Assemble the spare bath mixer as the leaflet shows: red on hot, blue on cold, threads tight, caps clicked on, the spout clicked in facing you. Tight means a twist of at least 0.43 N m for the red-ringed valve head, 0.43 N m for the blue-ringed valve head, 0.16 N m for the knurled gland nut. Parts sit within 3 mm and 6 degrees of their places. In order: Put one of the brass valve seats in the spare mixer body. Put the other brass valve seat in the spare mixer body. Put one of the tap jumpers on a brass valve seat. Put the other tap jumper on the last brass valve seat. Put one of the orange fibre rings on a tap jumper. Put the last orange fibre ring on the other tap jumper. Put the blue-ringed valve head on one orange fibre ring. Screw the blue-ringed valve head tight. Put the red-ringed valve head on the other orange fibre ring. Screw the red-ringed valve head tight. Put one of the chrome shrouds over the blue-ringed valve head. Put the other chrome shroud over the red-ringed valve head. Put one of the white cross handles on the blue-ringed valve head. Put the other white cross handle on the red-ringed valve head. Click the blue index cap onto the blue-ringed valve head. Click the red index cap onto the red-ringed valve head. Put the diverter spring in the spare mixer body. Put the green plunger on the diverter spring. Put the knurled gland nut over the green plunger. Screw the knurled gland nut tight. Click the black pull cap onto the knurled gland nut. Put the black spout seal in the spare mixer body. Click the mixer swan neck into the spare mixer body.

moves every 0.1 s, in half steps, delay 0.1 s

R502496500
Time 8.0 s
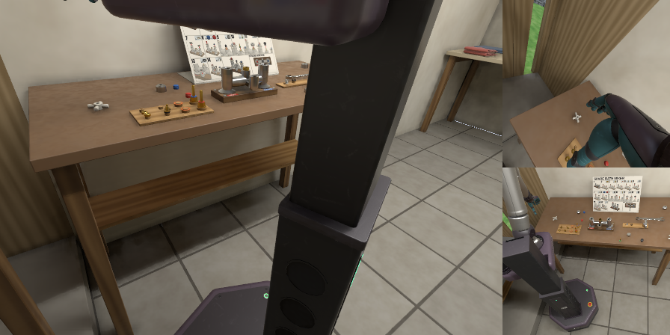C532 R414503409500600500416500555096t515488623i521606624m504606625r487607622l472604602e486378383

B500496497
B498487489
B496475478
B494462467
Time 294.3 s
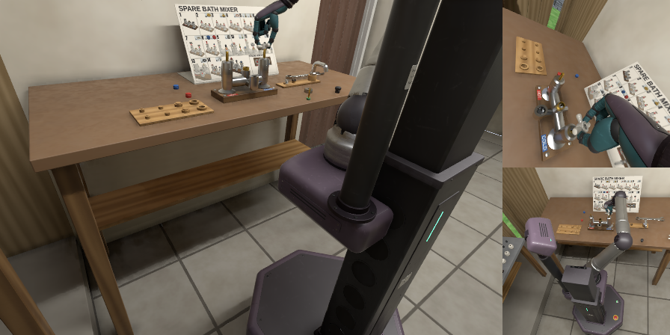C532 R513536509500600500402500518007t514532624i515564625m506545565r490543557l479542552e600488442

R500512498t502514496i501488496m500500498l500500499
R500498498i502488497
R500496498t503516495i502487496
Ri502487496
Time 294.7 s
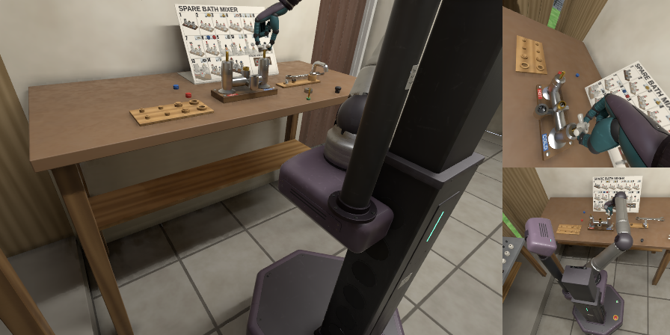C532 R514537509500600500402500518007t514531624i516563625m506545563r490543556l478542551e600488442

hold
hold
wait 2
R498494499
R498490499
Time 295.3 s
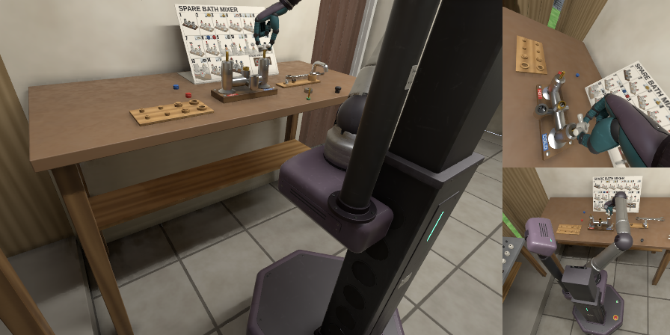C532 R514536509500600500402500518007t515531624i515563625m506545563r490543556l478542551e600488442

hold
hold
hold
R499492496
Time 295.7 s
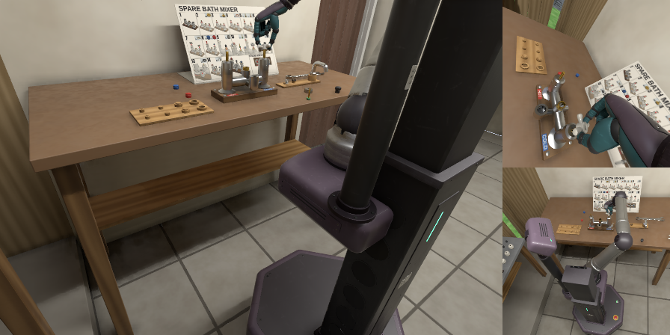C532 R514536510500600500402500518007t515531624i515562625m506545563r490543556l478542551e600488442

hold
hold
R497494497
hold
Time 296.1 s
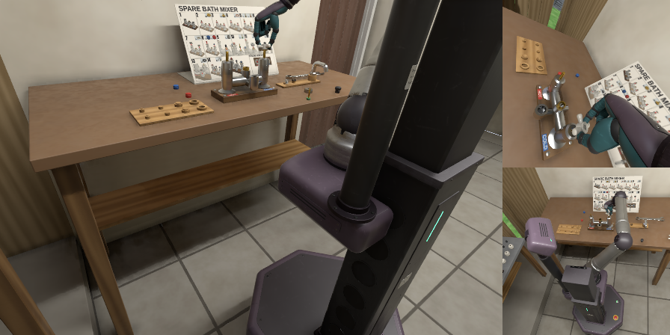C532 R514536509500600500402500518007t516531624i515562625m506545563r490543556l478542551e600488442

R497494497
hold
hold
R497496497
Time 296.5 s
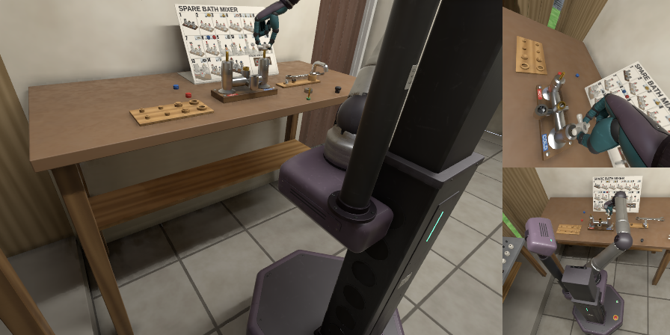C532 R513536509500600500402500518007t515531624i515562625m506545563r490543556l478542551e600488442

R498500499
R498504499
R498508499
R499512496
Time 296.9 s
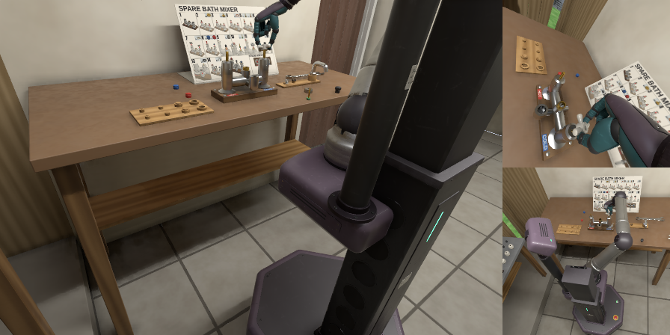C532 R513536509500600500402500518007t515531624i515562625m506545563r490543556l478542551e600488442

R499514496
R500496498
hold
hold
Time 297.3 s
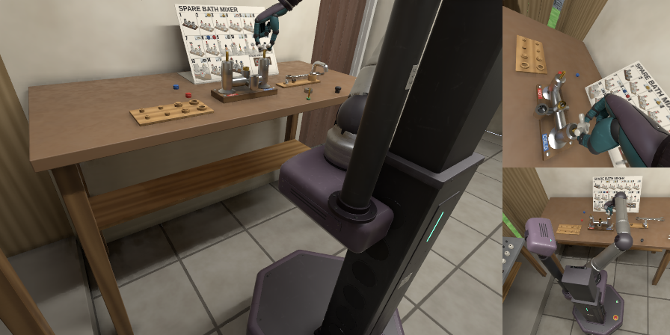C532 R514537509500600500402500518007t514531624i515562625m506545563r490543556l478542551e600488442

hold
hold
hold
R497492497
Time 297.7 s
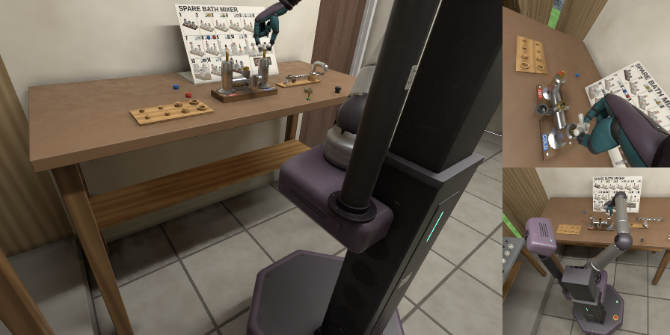C532 R514537509500600500402500518007t515531624i515562625m506545563r490543556l478542551e600488442

R497488497
hold
hold
hold
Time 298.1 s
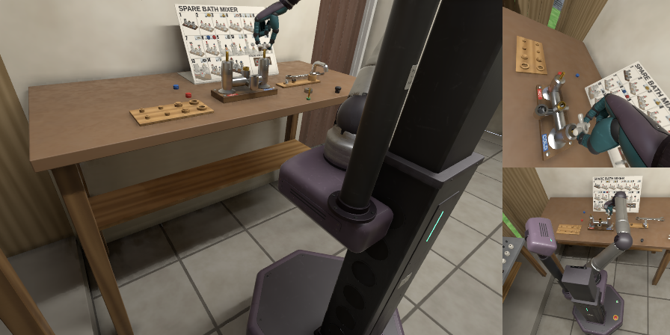C532 R513536509500600500402500518007t515531624i515562625m507545563r490543556l478542551e600488442

hold
R497494497
R497496495
R497498495t501512497i501492498
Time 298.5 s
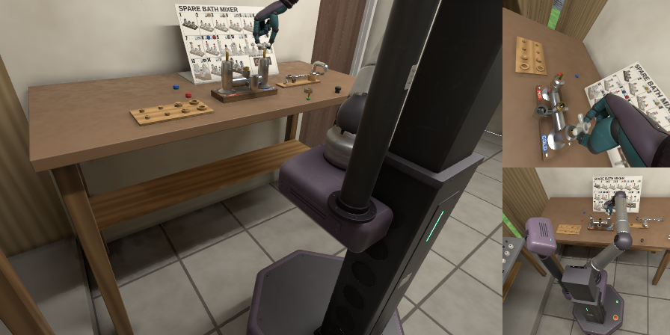C532 R513536509500600500402500518007t515531624i515562625m507545563r490543556l478542551e600488442

R499498494500500502500t501508498i500496499
Rt502510498i501494499m500500501
Rt503512497i501492498
Rt503513497i501490497
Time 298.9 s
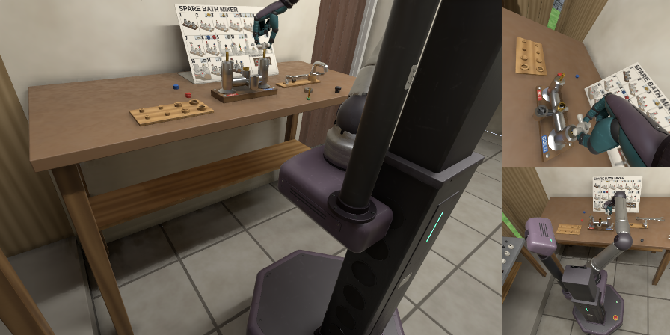C532 R513535509500600500402500518007t514531624i515563626m507545563r490543556l478542551e600488442

Rt503514496i502488496m500501500
Rt503516495i502486495
R498502499i502487496
R498506499
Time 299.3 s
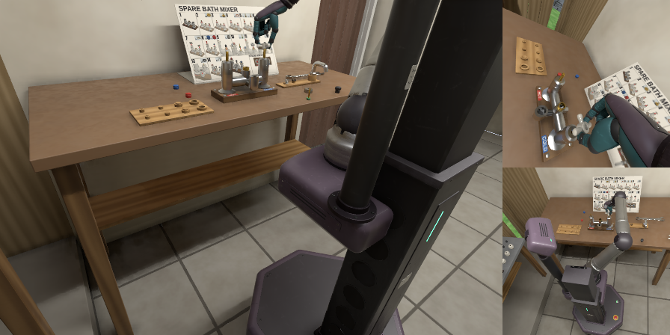C532 R513536509500600500402500518007t514531624i515562625m507545563r490543556l478542551e600488442

R498510499
R499512496
R499516496
R500496498
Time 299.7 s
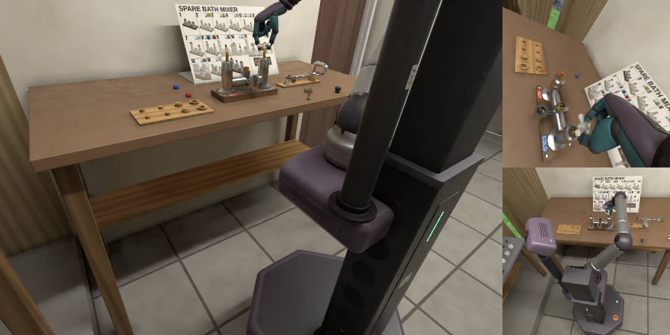C532 R513536509500600501402499518007t513531624i515562625m507545563r490543556l478542551e600488442

R497492497t506516495
hold
hold
R497494497
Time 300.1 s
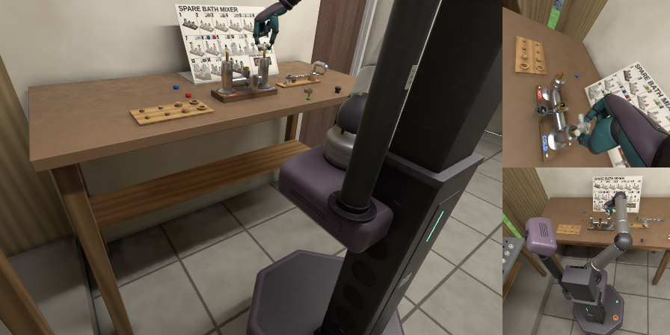C532 R513536509500600500402500518008t514531624i515562625m507545563r490543556l478542551e600488442

hold
R497494497
R497490495
R497488495
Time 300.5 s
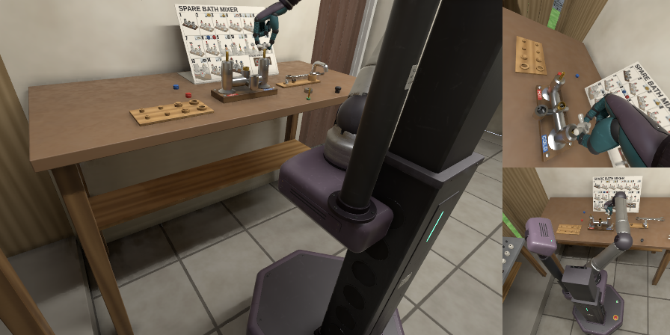C532 R513536509500600500402500518008t515531624i515562625m507545563r490543556l478542551e600488442

hold
hold
Rt502513496i502491497
Rt500509498i500495499
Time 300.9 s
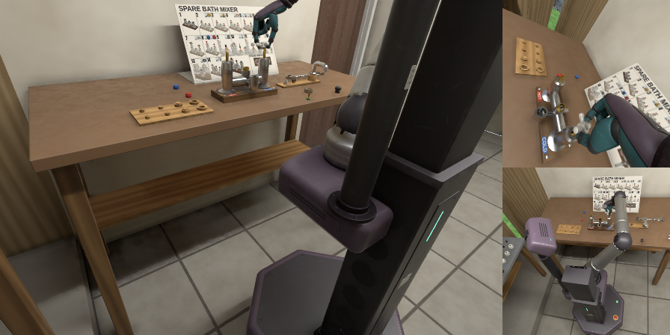C532 R512535509500600500402500518007t517531624i515563625m507545563r490543556l478542551e600487442

Rt500508499m500499501l500500501
Rr500500501
Rt500507498i501493498m500499501
Rm500500501l501499501
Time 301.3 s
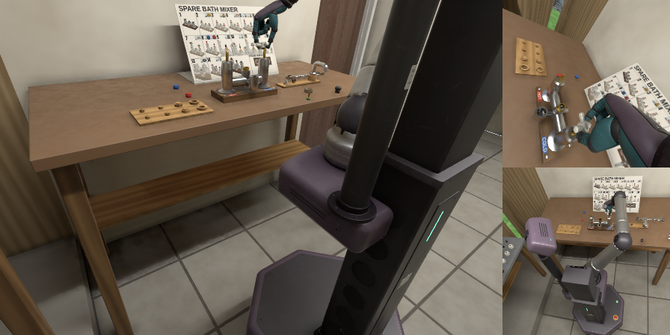C532 R513535509500600500402500518007t517532625i515565626m507544564r490543557l478542552e600487441

R502498500
hold
hold
hold
R504496499
